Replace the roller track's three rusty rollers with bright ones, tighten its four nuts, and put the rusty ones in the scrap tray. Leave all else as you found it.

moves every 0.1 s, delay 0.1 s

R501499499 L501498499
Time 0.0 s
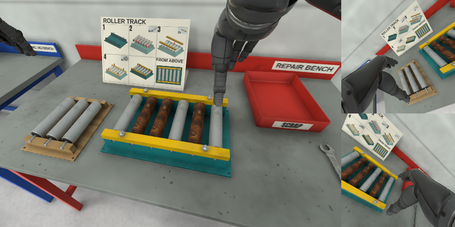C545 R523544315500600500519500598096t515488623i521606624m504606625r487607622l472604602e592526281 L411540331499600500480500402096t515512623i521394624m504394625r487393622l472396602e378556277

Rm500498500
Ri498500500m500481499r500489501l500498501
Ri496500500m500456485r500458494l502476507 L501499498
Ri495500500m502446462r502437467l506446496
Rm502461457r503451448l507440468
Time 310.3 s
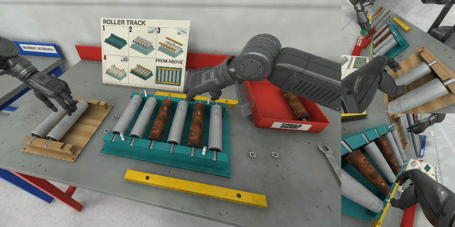C545 R524584349516586548402506520049t515515624i524579625m506579625r490540566l479539560e603549280 L402595352500600501402500521049t515485624i523421626m506421625r490460566l478461560e383552285

R457497491501500503500
R457497491501500504500
R458498490501501504500e473497513
R466504492
R476511495
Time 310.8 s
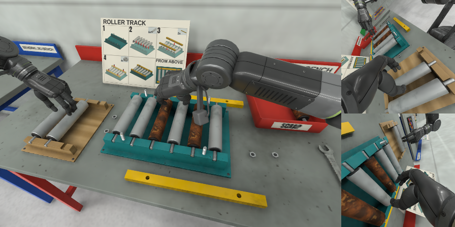C545 R501583345511587548402500522049t515515624i524579625m506579625r490540566l479539560e590548287 L402595352500600501402500521049t515485624i523421626m506421625r490460566l478461560e383552285

R481516497
R484516498
R490509498
hold
hold
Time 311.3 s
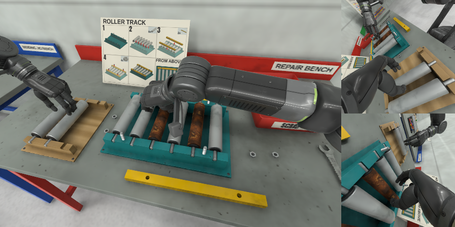C545 R491590344511587548402500522049t515515624i524579625m506579625r490540566l479539560e582551290 L402595352500600501402500521049t515485624i523421626m506421625r490460566l478461560e384552284

hold
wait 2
R501499499
R502500500 L502499499
hold
R502499499
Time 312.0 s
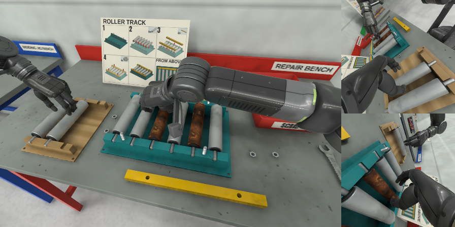C545 R491590344511587549402500522049t515515624i524579625m506579625r490540566l479539560e583551290 L402595352500600501402500521049t515485624i523421626m506421625r490460566l478461560e384552285

hold
hold
R501506499i500499500 L501506499
R501513499 L501512499
R501515499 L501515499
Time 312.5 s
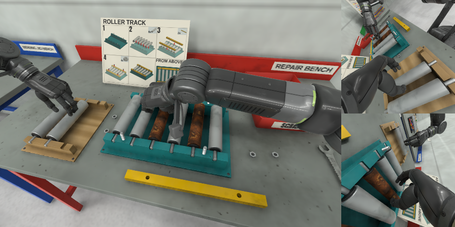C545 R491592344511587548402500522049t515515624i524579625m506579625r490540566l479539560e583552290 L403597352500600501402500521049t515485624i523421626m506421625r490460566l478461560e384552285

R501512499 L501512499
R501511498 L500510498
R501511498 L500509498
R500510498 L501510498
R500510499 L502509499
